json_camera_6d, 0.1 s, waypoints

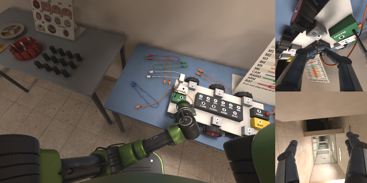R 909 159 341, 100 -8 0, -4 -50 -86, 126, tips 0 -75 146, 12 74 147, -12 74 147. L 287 89 739, 51 4 86, -40 -88 27, 0, tips 0 8 143, 12 4 142, -12 -14 147. Base. Head -1 60. Camera 1647, 0 -50 -87
{"right": {"position": [0.909, 0.159, 0.341], "rotation": [-0.072, -0.861, 0.503, -0.037, -0.502, -0.864], "gripper": 0.126, "thumb": [0.000, -0.075, 0.146], "index": [0.012, 0.074, 0.147], "middle": [-0.012, 0.074, 0.147]}, "left": {"position": [0.287, 0.089, 0.739], "rotation": [-0.766, 0.479, 0.428, -0.395, -0.877, 0.273], "gripper": 0.000, "thumb": [0.000, 0.008, 0.143], "index": [0.012, 0.004, 0.142], "middle": [-0.012, -0.014, 0.147]}, "base": [0.000, 0.000, 0.000], "head": [-0.026, 1.047]}

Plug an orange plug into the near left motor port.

{"right": {"position": [0.909, 0.158, 0.342], "rotation": [-0.072, -0.861, 0.503, -0.037, -0.502, -0.864], "gripper": 0.126, "thumb": [0.000, -0.075, 0.146], "index": [0.012, 0.074, 0.147], "middle": [-0.012, 0.074, 0.147]}, "left": {"position": [0.287, 0.092, 0.747], "rotation": [-0.762, 0.481, 0.434, -0.403, -0.876, 0.264], "gripper": 0.000, "thumb": [0.000, 0.002, 0.141], "index": [0.012, 0.003, 0.143], "middle": [-0.012, 0.001, 0.141]}, "base": [0.000, 0.001, 0.001], "head": [-0.029, 1.047]}
